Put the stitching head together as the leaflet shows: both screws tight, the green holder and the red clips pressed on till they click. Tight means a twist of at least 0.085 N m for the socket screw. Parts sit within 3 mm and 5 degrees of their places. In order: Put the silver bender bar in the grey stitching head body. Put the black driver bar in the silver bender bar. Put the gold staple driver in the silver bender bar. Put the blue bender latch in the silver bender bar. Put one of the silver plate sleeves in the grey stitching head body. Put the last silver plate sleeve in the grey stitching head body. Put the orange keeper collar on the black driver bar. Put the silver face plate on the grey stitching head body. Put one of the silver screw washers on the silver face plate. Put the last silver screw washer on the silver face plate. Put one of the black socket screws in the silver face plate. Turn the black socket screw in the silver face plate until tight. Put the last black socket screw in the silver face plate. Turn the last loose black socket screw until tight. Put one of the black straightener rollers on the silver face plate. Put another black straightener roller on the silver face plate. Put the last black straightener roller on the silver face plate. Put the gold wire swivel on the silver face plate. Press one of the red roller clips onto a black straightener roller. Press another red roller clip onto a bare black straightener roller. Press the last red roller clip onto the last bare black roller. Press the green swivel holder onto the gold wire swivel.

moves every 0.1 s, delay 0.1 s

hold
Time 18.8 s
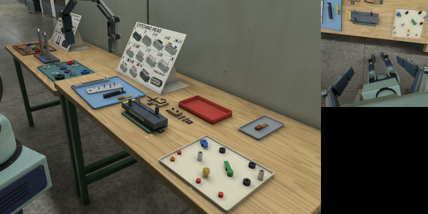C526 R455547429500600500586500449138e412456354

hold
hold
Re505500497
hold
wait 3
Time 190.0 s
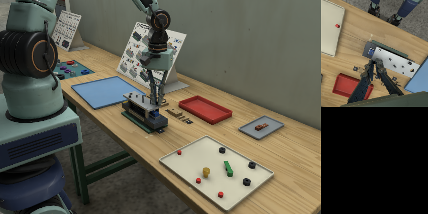C526 R496606477500600500406500535008e442471456

R500500499499553500500
R500500499500533500500
R500500499500511500500
hold
hold
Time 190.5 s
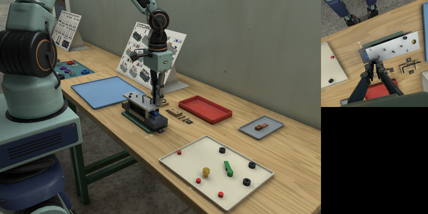C526 R496606478500600500444500583008e437474461

R500500500499500500515
R500500500499500500508
hold
hold
R500500500500487500500
R501500500500464500500
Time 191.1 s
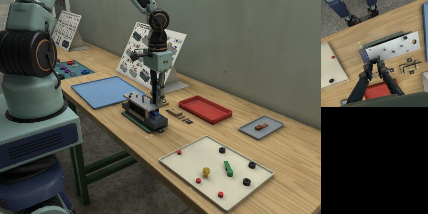C526 R496606478500600499444501583016e437474462

R502500499500449500500
R500500498500445501500
R500500500500444501500
R500500501500443500500
R500500501501444500500
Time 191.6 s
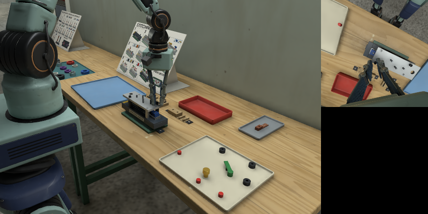C526 R497606477500600499400500508016e443471455

R500499500501444500500
R500500499500444500500
R500500500500444500500
R500500500500444501500
R500500499500444501500
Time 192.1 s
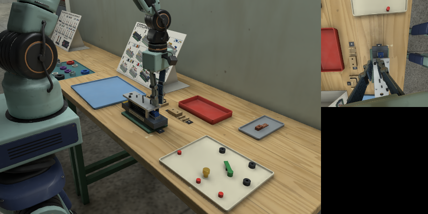C526 R498606477501600500445500416016e449469448

R500500500500445500500
R499500500500444500500
R499499500500444500500
R500499500500445500500
R500500500500444500500
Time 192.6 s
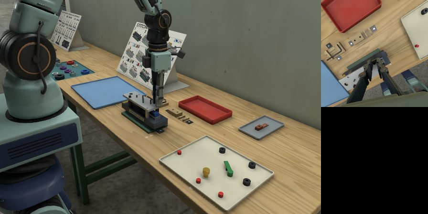C526 R498606477500600500556500417016e455468440

R500501499500444500500
R500500499500443500500
R500500500500444500500
R500500500499444500500
R501500500499444500500
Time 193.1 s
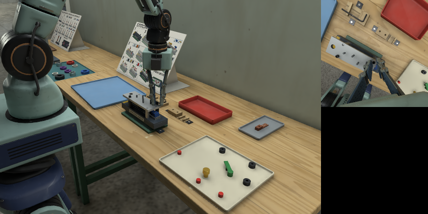C526 R498606477500600500600500500016e459469435

R501500500500445501500
R500500499500444501500
R499500500500444500500
R498500501500444500500
R499500501500457500484
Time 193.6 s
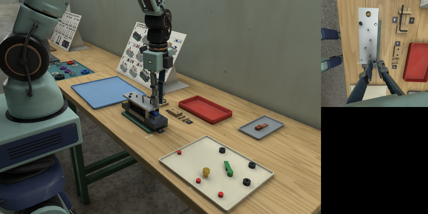C526 R497606478500600499548500588016e465470429

R500500500500480500500
hold
hold
hold
hold
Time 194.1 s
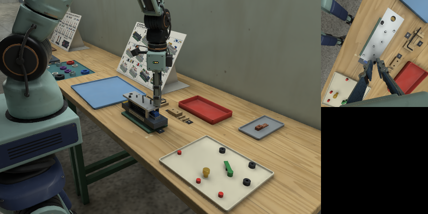C526 R497606478500600499510501599015e467471426

hold
hold
R500500499500513500500
R499500499500536500500
R499500499500552500500
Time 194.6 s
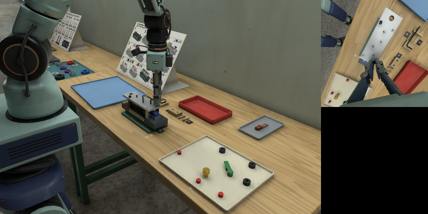C526 R497606478500600500518500598008e467471427

R499500499500557500500
R499500500500557500500
R499500500500557500500
R499500500500557500500
R499500500500557500500
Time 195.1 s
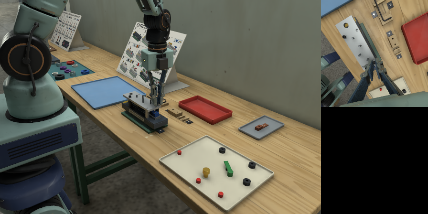C526 R497606478500600500594500534008e461469433

R499500500500556500500
R499500501500556500500
R500500501500557500500
R500500501500557500500
R500500500500557500500
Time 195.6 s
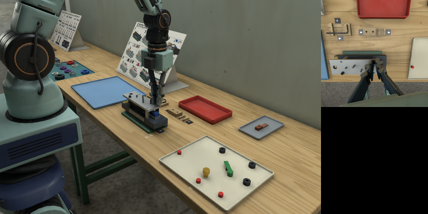C526 R498606477500600500573500432008e455468440

R500500500500556500500
R501500500500556500500
R501500500500557500500
R501500500500557499500
R501500499500557499500
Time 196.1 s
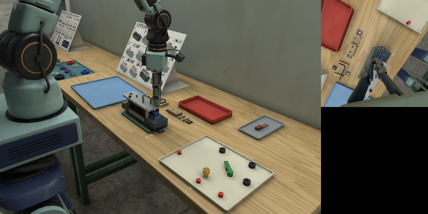C526 R497606477499600500474500404008e450469446

R501500499500557499500
R501500499499557500500
R501500499499556500500
R501501499500557499500
R501501499500557499500
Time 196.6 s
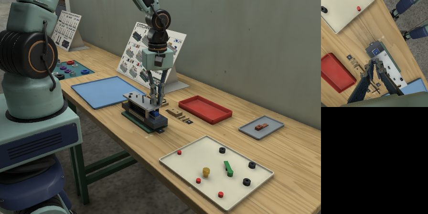C526 R496606477500600500401500490008e443471454

R500501499499557500500
R500501499499557500500
R500501499499557500500
R500501499499544500500
R500501499499521500500
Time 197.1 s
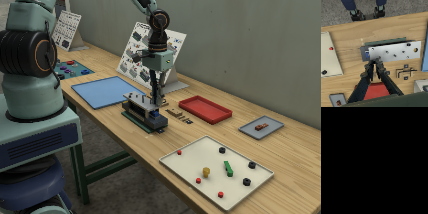C526 R496606478500600500443500582008e437474462

hold
hold
R500501499500499500515
R500501499500499500508
hold
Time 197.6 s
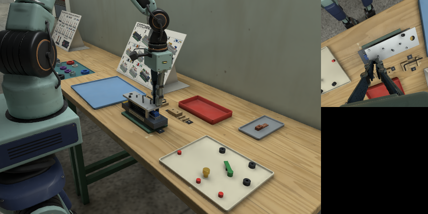C526 R497606478500600500452500588009e437474462

hold
R500500501500496500500
R501499500500476500500
R502499500500455500500
R501499500500445500500
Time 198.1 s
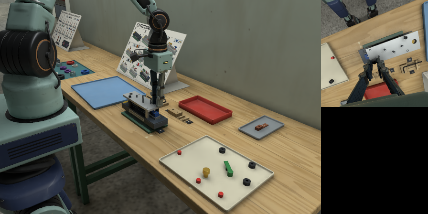C526 R497607477500600500438500579016e438474461

R500500500500443500500
R500500500500443500500
R500499500500443500500
R500499500500443500500
R500499500500443500500
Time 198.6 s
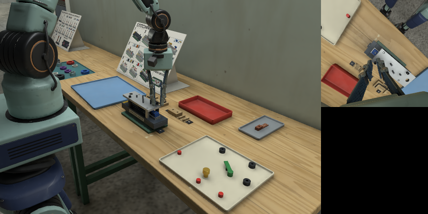C526 R497606477500600500401500484016e444470453

R499500500500443501500
R499500500500443501500
R500500500500443500500
R500500499500443500500
R500500499500443501500
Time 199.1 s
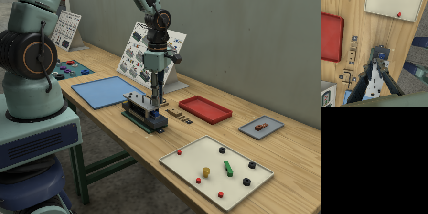C526 R498606477500600500469500405016e450469446

R501500500500444501500
R500500501500444500500
R500500500500443500500
R500500499500443500500
R500500499500444501500
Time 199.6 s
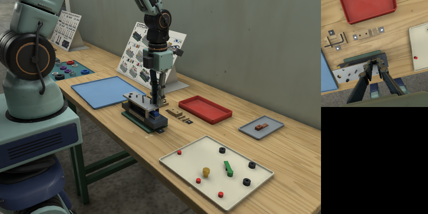C526 R498606477500600500570500429016e455468440

R500500500500443500500
R501500500500443500500
R500500500500443500500
R500500500500443500500
R500500500500444500500
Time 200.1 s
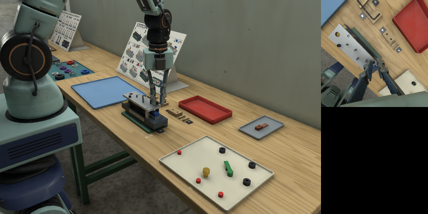C526 R498606478500600500592500540016e462469432

R500501500500443501500
R499501500500443501500
R498500500500448500483
R498500500500468500500
R499500500500489500500
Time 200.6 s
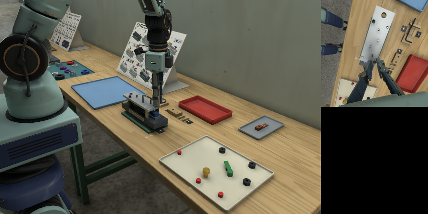C526 R497606478500600500521500598016e467471427

R500500500
hold
hold
R500500499500504500500
R500500499500524500500
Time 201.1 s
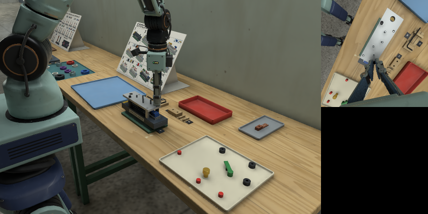C526 R497606478500600500512500599008e468471426

R500500499500546500500
R500499499500556500500
R500499499499557500500
R500499499499557500500
R499499500500557500500
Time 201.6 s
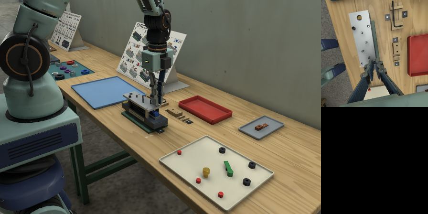C526 R497606478500600500579500562008e463469431

R499499500500557500500
R499499500500557500500
R499499500499557500500
R500499500499557500500
R500499500500557500500
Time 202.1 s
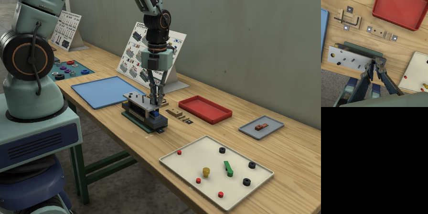C526 R498606477500600500591500458008e457468438

R499499500500557500500
R500499500500556500500
R500500500500556499500
R500500500500557499500
R500499500500557500500
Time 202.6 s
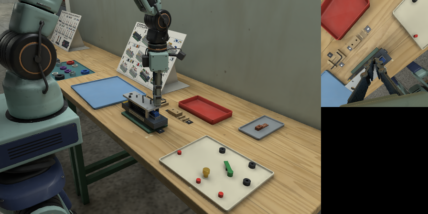C526 R497606477500600500506500400008e452469444

R500499499500557500500
R500499499500556500500
R500500499500556500500
R500500499499556500500
R500500499499556500500
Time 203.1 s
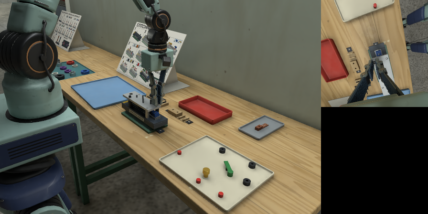C526 R497606477500600500414500449008e446470450

R500500499499557500500
R500500499500557499500
R500500499500557499500
R500500499499557500500
R500500499499552500500
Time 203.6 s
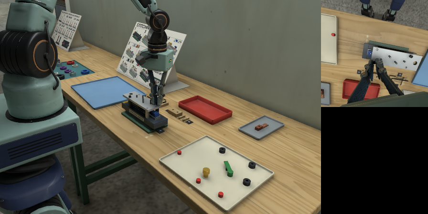C526 R496606477500600501415500553008e440472458

R500500499499532500500
hold
hold
R500500499500500500500
hold
R500500499500500500514
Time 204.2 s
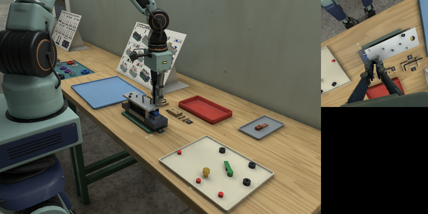C526 R496606478500600500452500588008e437474462

R500500499500499500508
hold
hold
R500500501500496500500
R501500500500476500500
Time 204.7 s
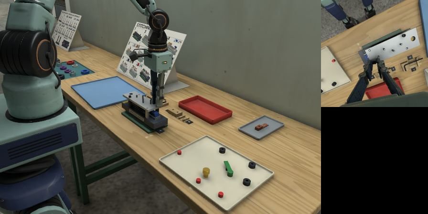C526 R496606477500600500451500587017e437474462

R503499500500455500500
R502499499500445500500
R500500500500443500500
R499500501500443500500
R500500500500444500500
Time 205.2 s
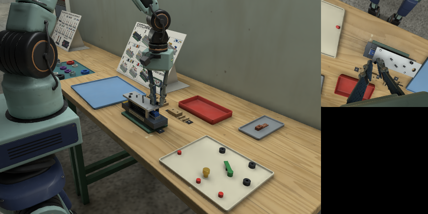C526 R497606477500600500401500516017e442472456

R500499500500444500500
R500499500500443500500
R500500500500443500500
R500500500500443501500
R500500500500444501500
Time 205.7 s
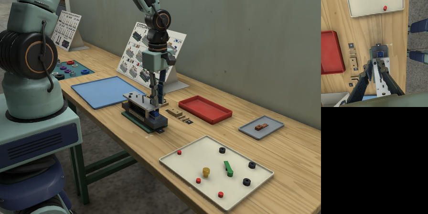C526 R498606476501600500440500420017e448469449

R500500500500443500500
R500500500500443500500
R500500500500444500500
R500500500500444500500
R499500500500444501500
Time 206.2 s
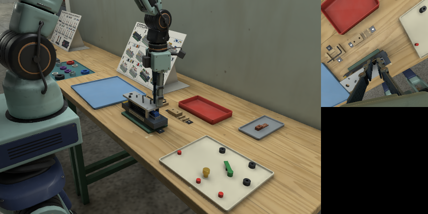C526 R498606477501600500543500410017e453469442

R500500500500443501500
R500500499500443500500
R500500499500443500500
R500500499500444500500
R501500500500444500500
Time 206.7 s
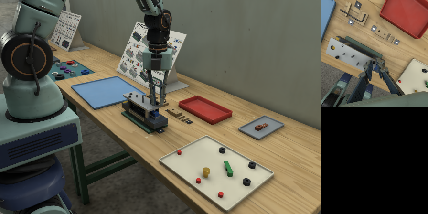C526 R498606477500600500600500497017e459469436

R500500500500444500500
R500500500500444500500
R500500500500443500500
R499500500500443500500
R498500501500447500483
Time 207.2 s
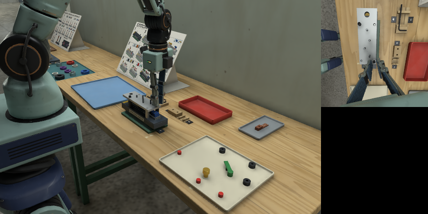C526 R498606478500600500549500587017e465470429

R498500501500468500500
R500500500500490500500
hold
R500500499500504500500
R500500499500524500500
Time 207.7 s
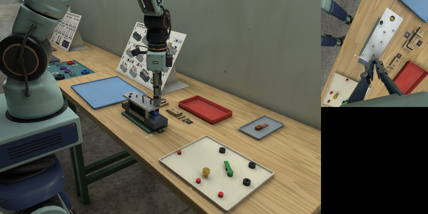C526 R497606478500600500512500599008e467471426

R500500499500546500500
R500500500500556500500
R500500500500557500500
R500500500500557500500
R500501500500557500500
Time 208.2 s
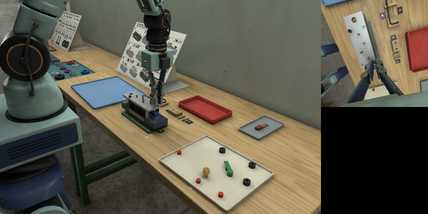C526 R497606478500600500585500552008e463469431

R500501500500556500500
R500501501500556500500
R500501501500557500500
R500500501500557500500
R500500501500556500500
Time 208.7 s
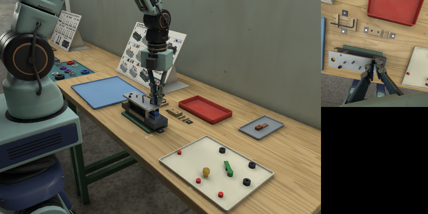C526 R498606477500600500580500440008e456468439

R501500501500557500500
R501500501500557500500
R500500501500557500500
R501500501500557499500
R501501501500556499500
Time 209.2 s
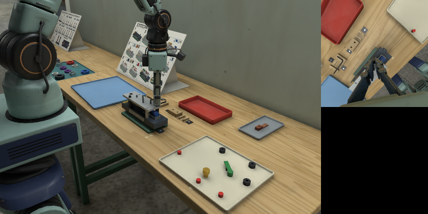C526 R497606477500600500494500400008e452469444

R501501500500557500500
R501501500500557500500
R501501500500556499500
R501501500499557499500
R501501500499557500500
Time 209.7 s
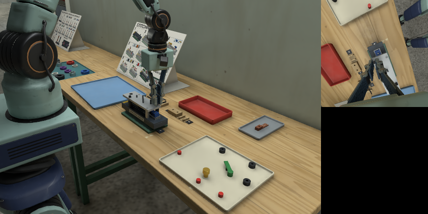C526 R497606477500600500409500459008e446470451

R501501499500557500500
R501500499500556499500
R500500499499557499500
R500500499499556500500
R500500499500552500500
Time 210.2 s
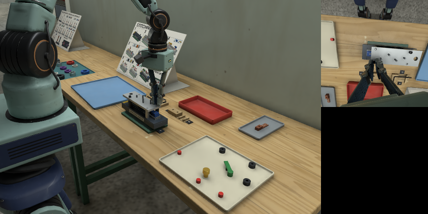C526 R496606478500600500421500562008e440472458

R500500499500532500500
R499500499499512500500
hold
hold
R499500499500499500514
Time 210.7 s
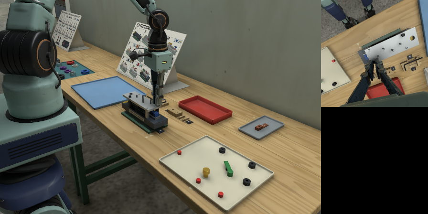C526 R496606478500600500452500588007e436474463

R499500499500499500509
hold
R500501500
R501501500500496500500
R501500500500477500500
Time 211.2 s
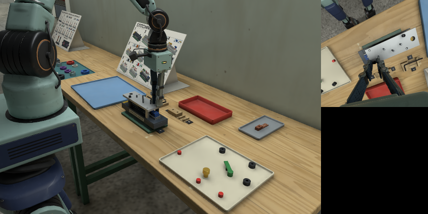C526 R496606477500600500451500587017e436474462

R502500500500456500500
R502500500500447500500
R501500500500445500500
R500499500500446500500
R500499500500446500500
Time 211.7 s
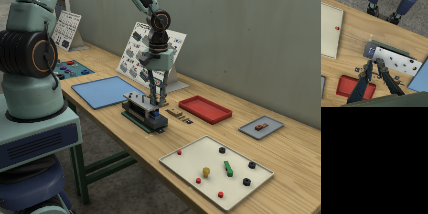C526 R497606477500600500402500520017e442472457

R500499500500445500500
R500500501500446500500
R500500500500446501500
R500500500500446501500
R500500500500446500500
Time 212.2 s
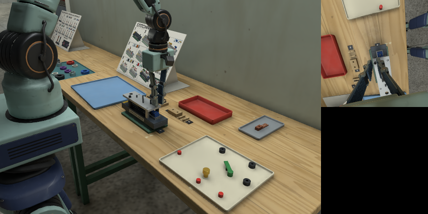C526 R498606477500600500434500425017e448470450

R499500500500446500500
R499500500500445500500
R500500500500446500500
R500500500500446500500
R500500499500445501500
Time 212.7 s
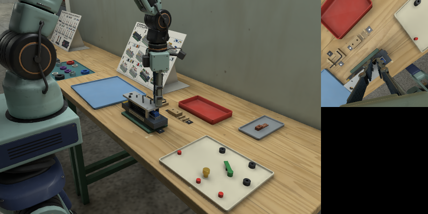C526 R498606477501600500531500405017e453469443

R500500499500446501500
R500500499500446500500
R498500500500446500500
R497500501500449500483
R498500500500468500500
